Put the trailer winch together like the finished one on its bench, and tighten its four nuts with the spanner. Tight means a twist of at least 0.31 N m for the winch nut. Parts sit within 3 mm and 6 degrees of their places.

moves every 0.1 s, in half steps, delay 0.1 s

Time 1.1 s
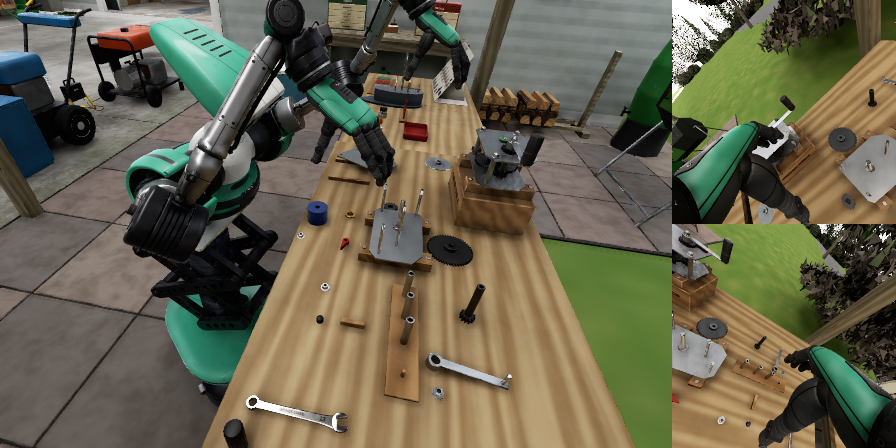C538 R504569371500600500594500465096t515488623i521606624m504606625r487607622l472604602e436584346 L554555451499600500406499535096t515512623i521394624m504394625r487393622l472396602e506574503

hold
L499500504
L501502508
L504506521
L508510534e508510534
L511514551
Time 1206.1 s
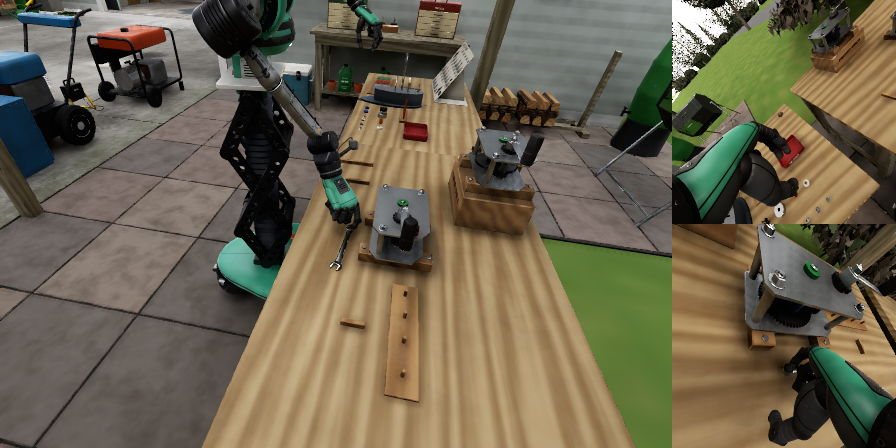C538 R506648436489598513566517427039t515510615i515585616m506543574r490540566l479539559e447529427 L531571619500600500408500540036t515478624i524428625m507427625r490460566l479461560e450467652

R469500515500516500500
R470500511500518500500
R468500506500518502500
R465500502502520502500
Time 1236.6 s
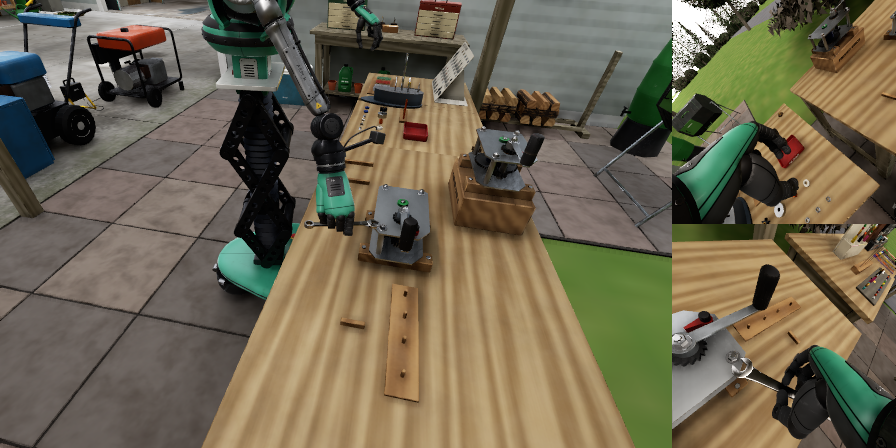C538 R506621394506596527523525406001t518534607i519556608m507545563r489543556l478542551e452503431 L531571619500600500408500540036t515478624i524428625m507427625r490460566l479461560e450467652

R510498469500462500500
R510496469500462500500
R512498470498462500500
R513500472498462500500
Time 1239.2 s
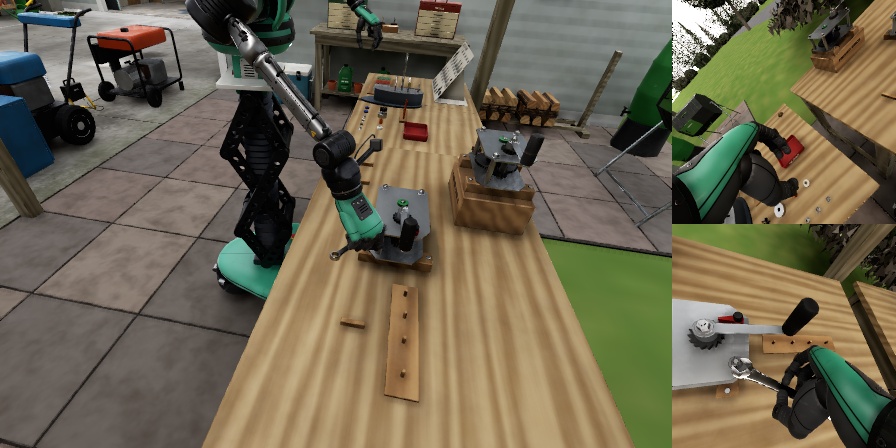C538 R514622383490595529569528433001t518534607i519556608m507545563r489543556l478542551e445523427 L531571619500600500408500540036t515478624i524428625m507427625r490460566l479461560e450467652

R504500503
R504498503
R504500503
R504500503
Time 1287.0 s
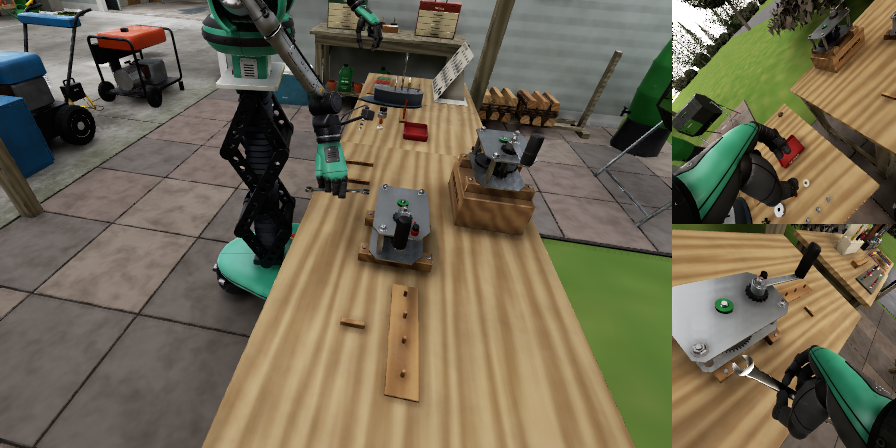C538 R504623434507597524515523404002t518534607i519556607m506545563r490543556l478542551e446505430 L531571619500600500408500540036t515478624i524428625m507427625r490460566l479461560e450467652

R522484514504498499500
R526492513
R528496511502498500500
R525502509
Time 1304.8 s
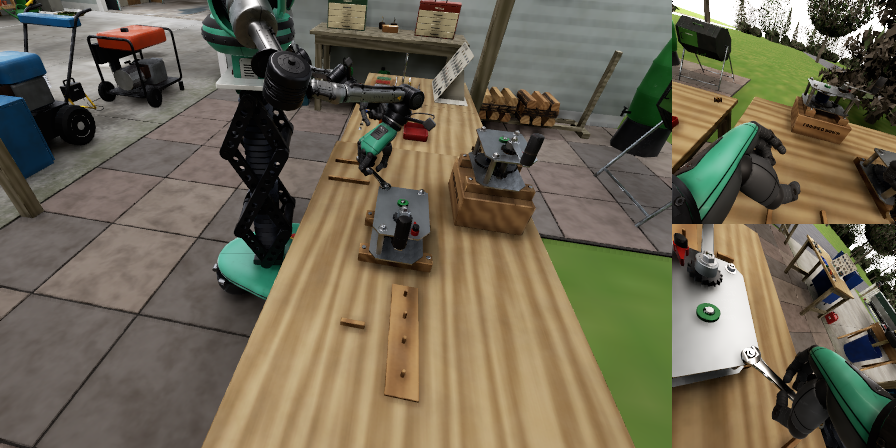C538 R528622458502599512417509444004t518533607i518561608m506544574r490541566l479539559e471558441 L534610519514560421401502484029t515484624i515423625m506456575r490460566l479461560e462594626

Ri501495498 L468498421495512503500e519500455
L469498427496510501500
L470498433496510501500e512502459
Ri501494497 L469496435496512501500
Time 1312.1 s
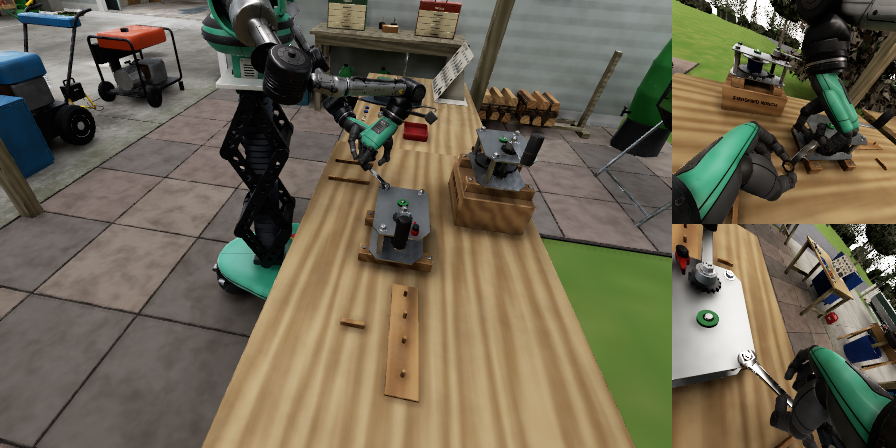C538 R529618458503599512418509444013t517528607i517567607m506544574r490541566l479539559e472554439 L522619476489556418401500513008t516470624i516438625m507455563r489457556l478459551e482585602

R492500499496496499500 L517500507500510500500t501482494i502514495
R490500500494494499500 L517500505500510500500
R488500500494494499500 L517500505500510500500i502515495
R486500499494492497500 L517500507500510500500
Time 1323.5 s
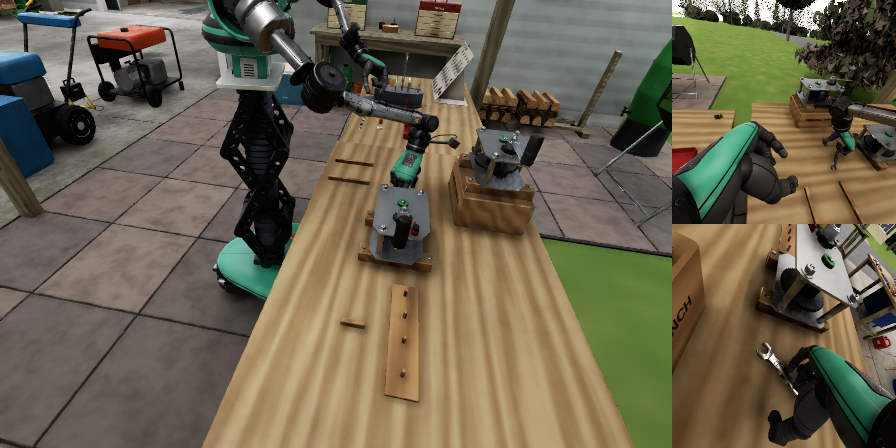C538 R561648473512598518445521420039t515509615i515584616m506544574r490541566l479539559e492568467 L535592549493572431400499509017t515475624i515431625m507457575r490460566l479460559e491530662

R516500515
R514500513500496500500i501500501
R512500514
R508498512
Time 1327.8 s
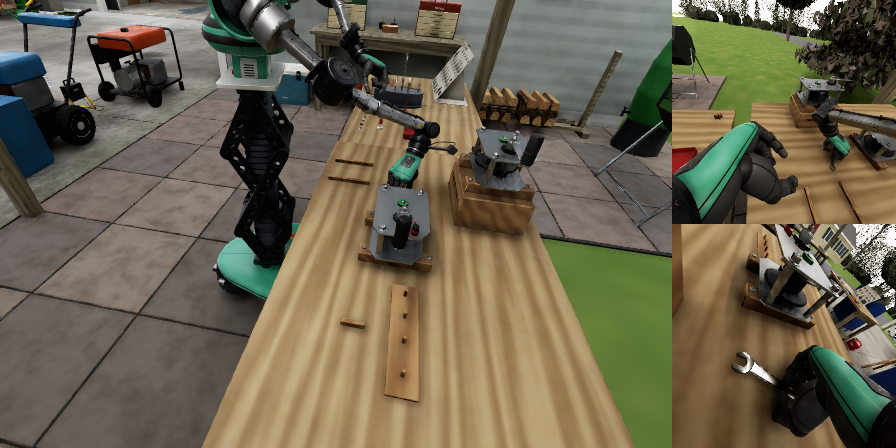C538 R557653474500600500435500424003t517533606i518559608m506543574r490541566l478539560e498568483 L535592549493572431400499509017t515475624i515431625m507457575r490460566l479460559e491530662

Rt500498500i500499500
Rt500501499i500498499m500500498r500500498l501500498
Rt501502498i501498498m500500497r500500497
Rt501504498i501496498m500500497l501500497
Rm500500497r500500497
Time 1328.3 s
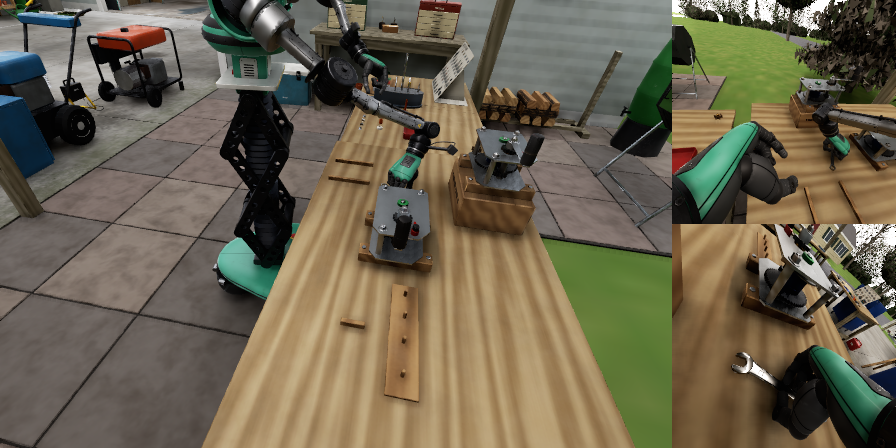C538 R557653474500600500435500424002t518534605i519558607m506543572r490541564l479539558e498568483 L535592549493572431400499509017t515475624i515431625m507457575r490460566l479460559e491530662

Rt500503500m500500497r500500497l500500498
R500492498m500500497r500500497l500500498
R500486498m500500497r500500497l500500498
R500482500
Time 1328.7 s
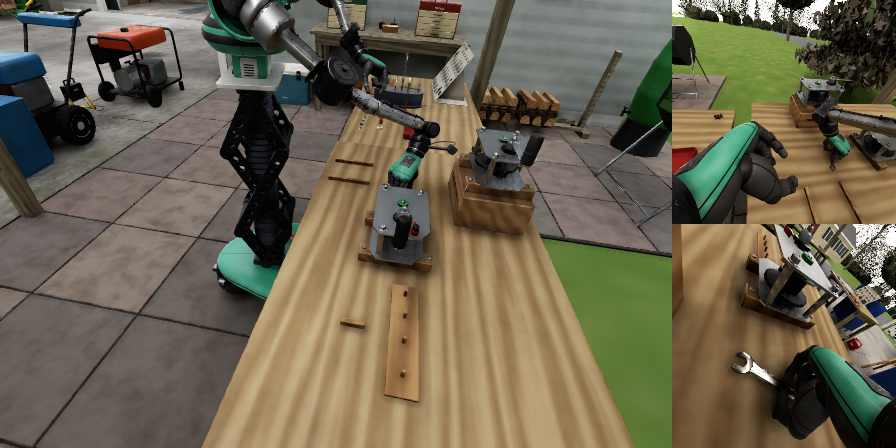C538 R557652474500600500435500424001t518534606i519557607m506543568r490541561l479539555e498568481 L535592549493572431400499509017t515475624i515431625m507457575r490460566l479460559e491530662

R498480500t500505497i500495498m500500497r499501498l500501498
R498480500
R498480500t501506497i501496499m500501498r500501498l500501498
R500478500
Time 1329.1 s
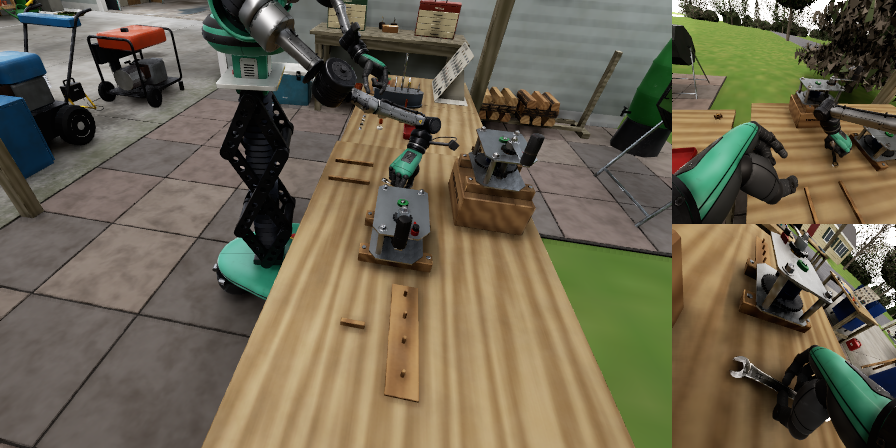C538 R557648474500600500435500424001t517534607i519556607m506544565r490541559l479540553e497568479 L535592549493572431400499509017t515475624i515431625m507457575r490460566l479460559e491530662

R500478500m500501498r500501498l500501498
R500482498500498500500
R499484496500494500500
R497478495502490500500
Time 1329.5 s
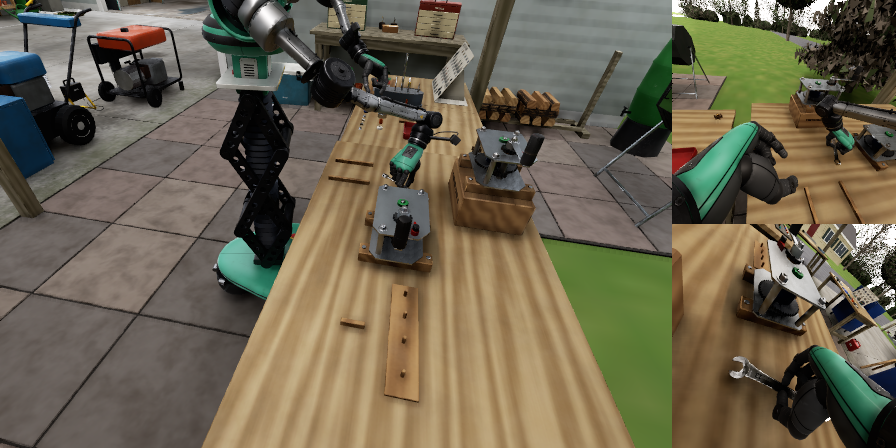C538 R557644474500600500436500423001t518534607i519555607m506545563r490542556l478541551e497567476 L535592549493572431400499509017t515475624i515431625m507457575r490460566l479460559e491530662

R497468493502486498500
R498458489504480499500
R496448487504476499500
R497442485504472499500
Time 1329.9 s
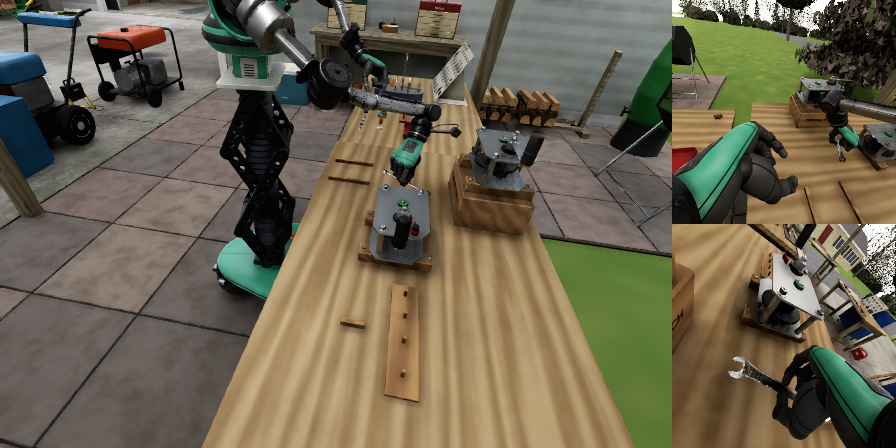C538 R557637472501600502446502416001t518534607i519555607m506545563r490542556l478542551e493566466 L535592549493572431400499509017t515475624i515431625m507457575r490460566l479460559e491530662

R495442485505472497500
R493448480505472497500
R491454474506472499500e473470446
R486462463506472499500i500497499r500501499
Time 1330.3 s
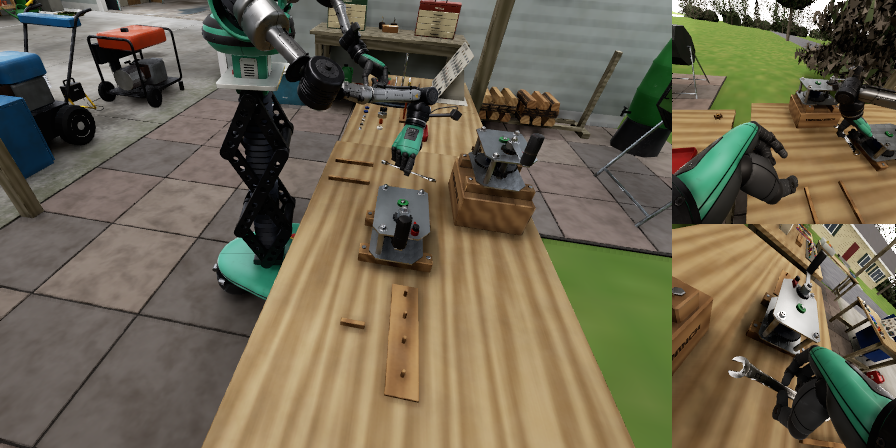C538 R556627469502600505461506408001t518534607i519555607m506545563r490542556l478542551e488562457 L535592549493572431400499509017t515475624i515431625m507457575r490460566l479460559e491530662

R482468454504470499500
R480472452505470497500
R480472452507470497500
R479474449506472499500
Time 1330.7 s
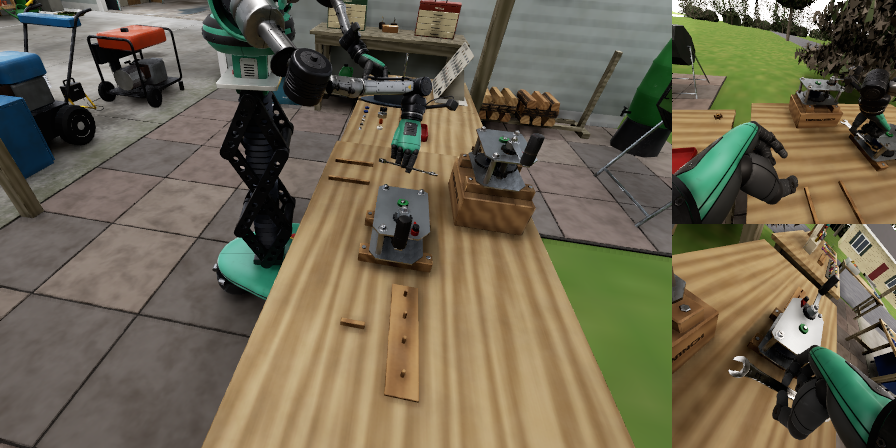C538 R553620461502600509481509402001t518534607i519555607m506545563r490543556l478542551e481556446 L535592549493572431400499509017t515475624i515431625m507457575r490460566l479460559e490530662

R481476450504472499500
R481484448505472497500
R480492445505474497500
R478498443505476497500
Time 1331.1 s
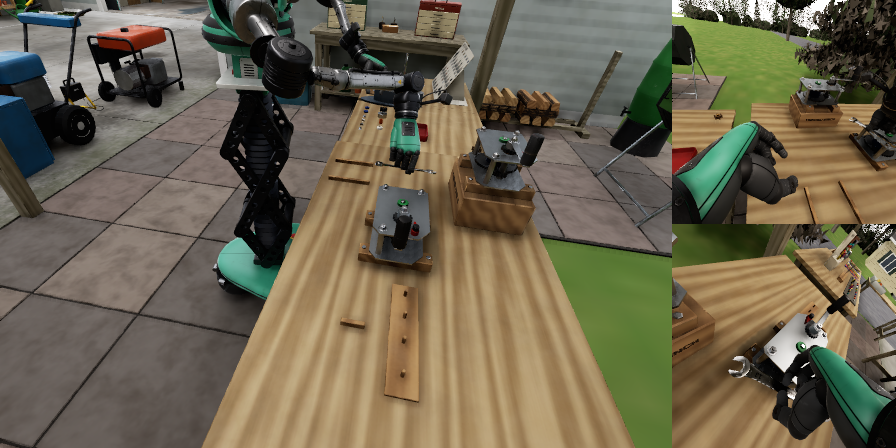C538 R549616451501599513502513401001t518534607i519555607m506545563r490543556l478542551e470549437 L535592549493572431400499509017t515475624i515431625m507457575r490460566l479460559e490530662

R478500443505476497500
R480502445505474497500
R480500445505474497500
R478500443504476499500t501507496i500498500
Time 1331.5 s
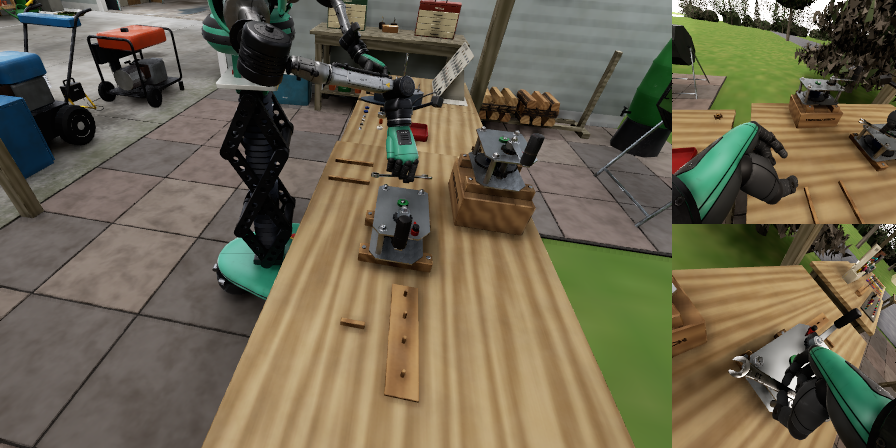C538 R544616438500599517522517404001t518534607i519555607m506545563r490543556l478542551e458540430 L535592549493572431400499509017t515475624i515431625m507457575r490460566l479460559e490530662

R480498443504476499500
R482502446505476497500
R484506452505478497500
R490512464502482498500
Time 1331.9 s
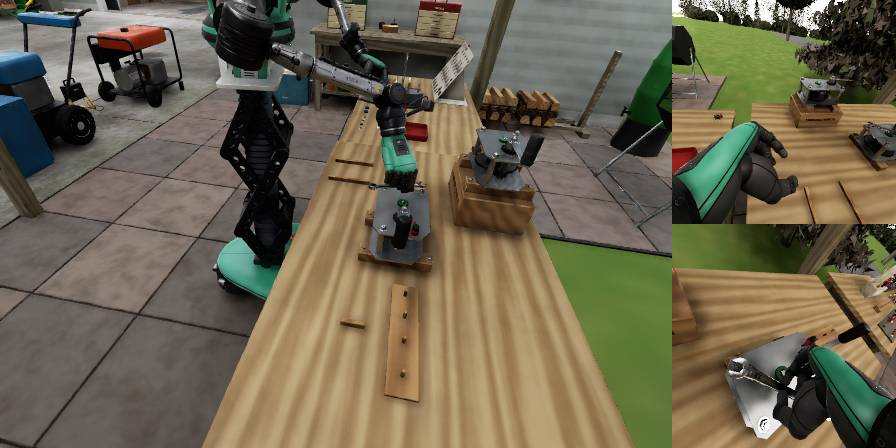C538 R540616427498598520539519410001t518534607i518557609m506545563r490543556l478542551e451532427 L535592549493572431400499509017t515475624i515431625m507457575r490460566l479460559e491530662

R496514477502486498500
R500514488500490500500
R501510494500494500500t501506496i501495497
R502506500
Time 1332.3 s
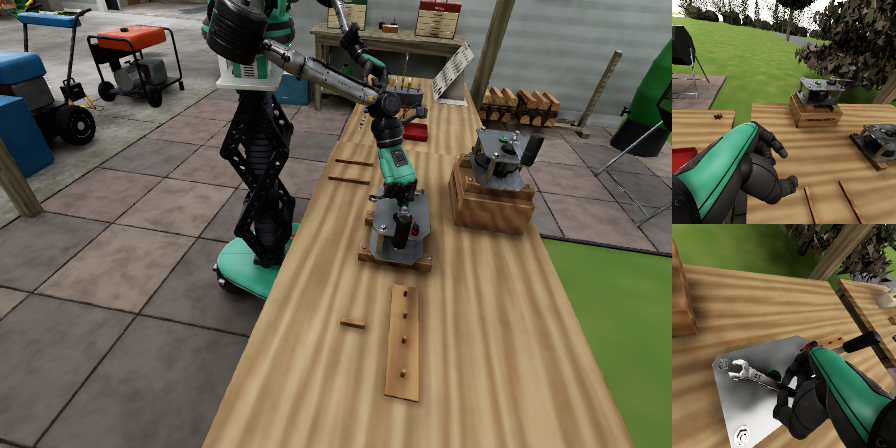C538 R539619423497598521547520414001t518534606i518557609m506545563r490543556l478542551e451532427 L535592549493572431400499509017t515475624i515431625m507457575r490460566l479460559e491530662

hold
hold
hold
R500498500498500498500
R500498502497502495500
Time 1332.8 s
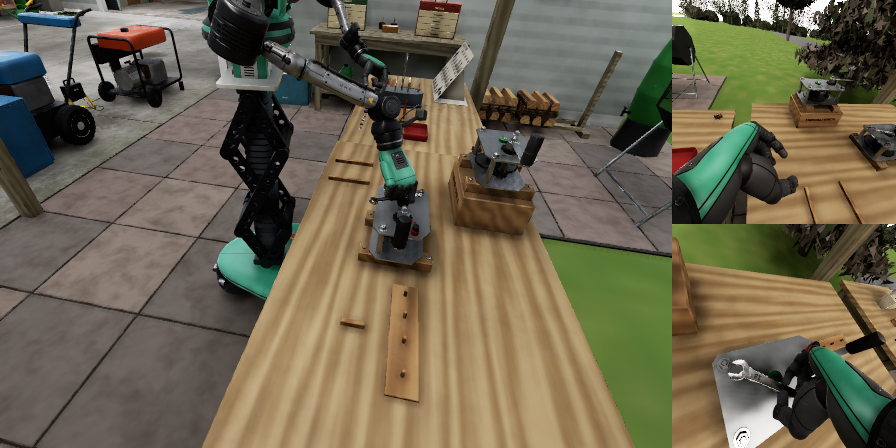C538 R539620423497598521548520414002t517534606i518557609m506545563r490543556l478542551e451532427 L535592549493572431400499509017t515475624i515431625m507457575r490460566l479460559e491530662

R498500502495504495500
R498500502495504495500
R500500502495504495500
R499500504497504495500
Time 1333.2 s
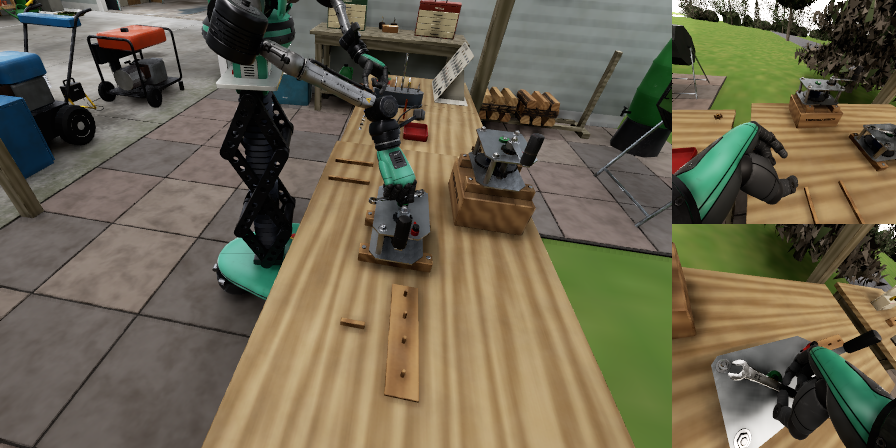C538 R539620423500598518546516413002t517534606i518557608m506545563r490543556l478542551e450532427 L535592549493572431400499509017t515475624i515431625m507457575r490460566l479460559e491530662

R499502504497504495500
R498500502495504495500
R497500504495504495500t501505497
R499500504495504495500
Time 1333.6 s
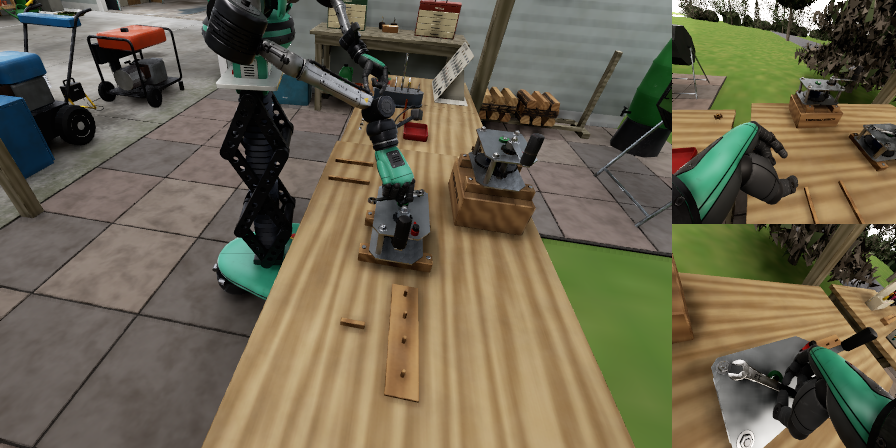C538 R539620423505599515544511411002t517534606i518557608m506545563r490543556l478542551e450532427 L535592549493572431400499509017t515475624i515431625m507457575r490460566l479460559e491530662

R500500502497504495500
R501500504
R503500505
R505500505
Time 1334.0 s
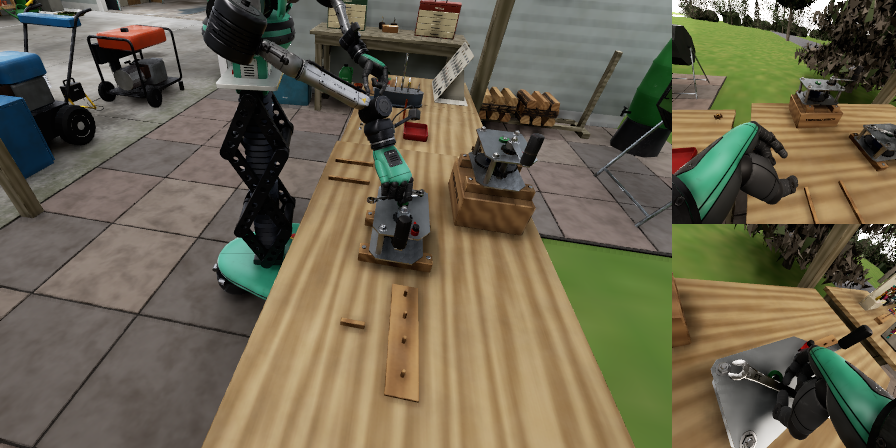C538 R539620423507599513542508410002t518534606i518557608m506545563r490543556l478542551e450532427 L535592549493572431400499509017t515475624i515431625m507457575r490460566l479460559e491530662

R506500503
R505498505
R503498505
R503498505
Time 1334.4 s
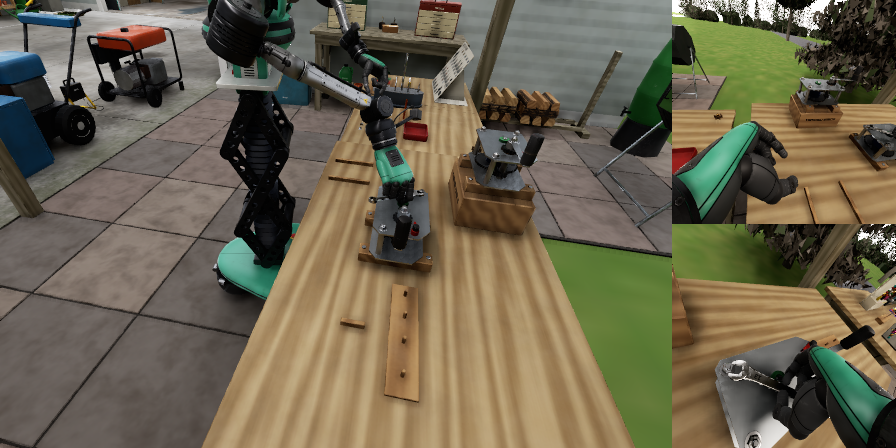C538 R540621424507599513543509410002t518534606i518557608m506545563r490543556l478542551e450533427 L535592549493572431400499509017t515475624i515431625m507457575r490460566l479460559e491530662

R505500505
R507500505
R505500505
R505500505
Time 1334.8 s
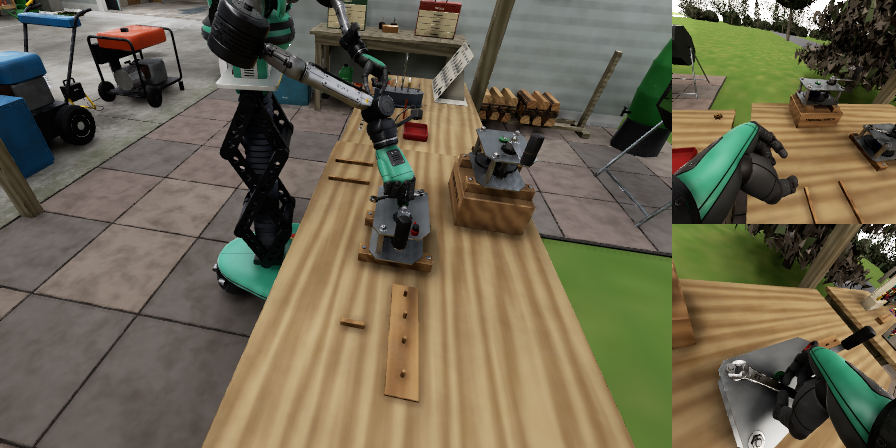C538 R541621425507599513543509410002t517534606i518557608m506545563r490543556l478542551e451534427 L535592549493572431400499509017t515475624i515431625m507457575r490460566l479460559e490530662

R505498507
R505498507
hold
hold
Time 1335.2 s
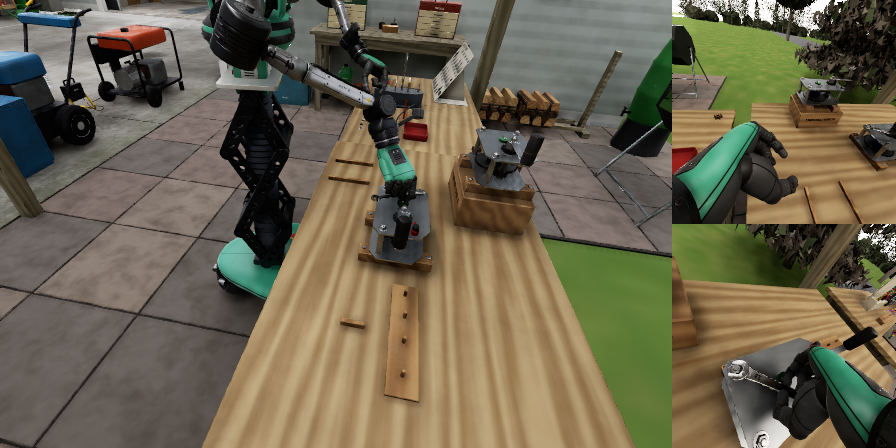C538 R542621426507599513543509410002t518534606i518557609m506545563r490543556l478542551e452534428 L535592549493572431400499509017t515475624i515431625m507457575r490460566l479460559e491530662

R500500502498502500500
R499500506498508500500
R496500509498516500500
R496498513498520500500
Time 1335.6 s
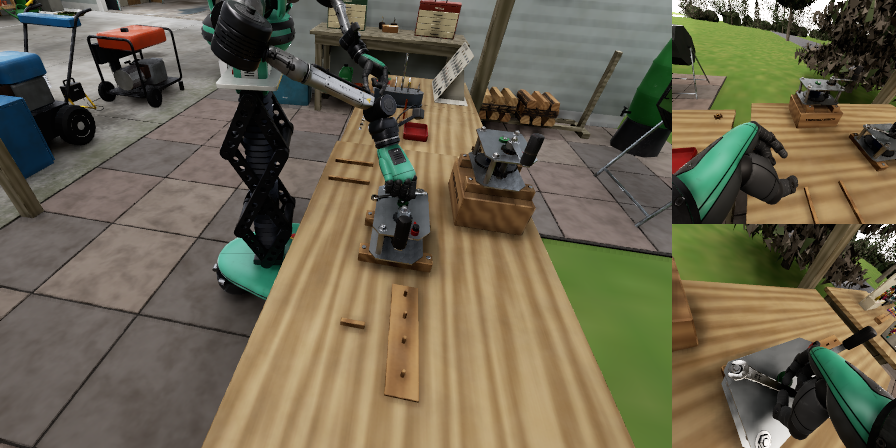C538 R542621427508599512540508409002t517534606i518557609m506545563r490543556l478542551e452535428 L535592549493572431400499509017t515475624i515431625m507457575r490460566l479460559e491530662

R495498515498520500500
R495498515498520500500
R496500513498520500500
R497500516498520500500
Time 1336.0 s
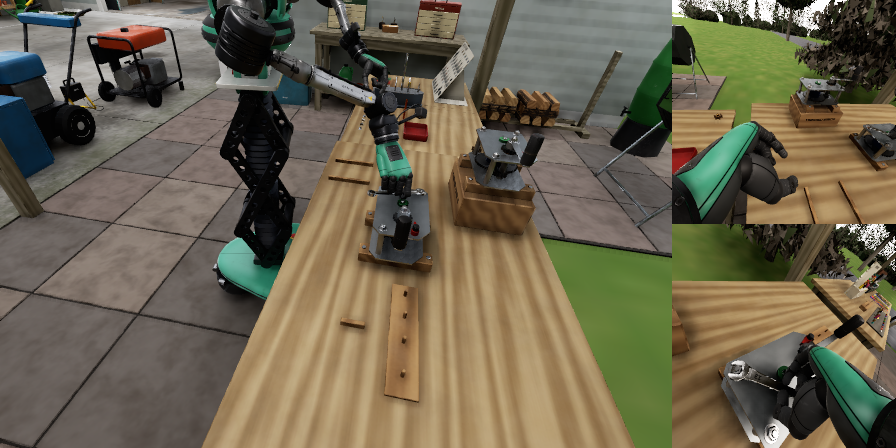C538 R541621429510599509527506404001t517534606i518557609m506545563r490543556l478542551e454537428 L535592549493572431400499509017t515475624i515431625m507457575r490460566l479460559e491530662

R497500516498520500500
R497498516498520500500
R499500516498518500500
R499498514498518500500t500504498i501494496
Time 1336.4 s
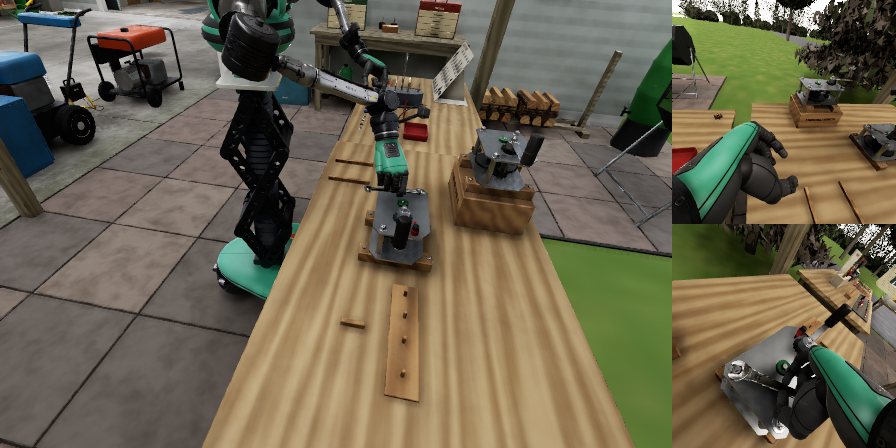C538 R540621432511599506511505401001t517534606i518557609m506545563r490543556l478542551e457541430 L535592549493572431400499509017t515475624i515431625m507457575r490460566l479460559e490530662

R499498514498520500500
R501498514498520500500e521512508
R501500516498520500500
R501500516498520500500
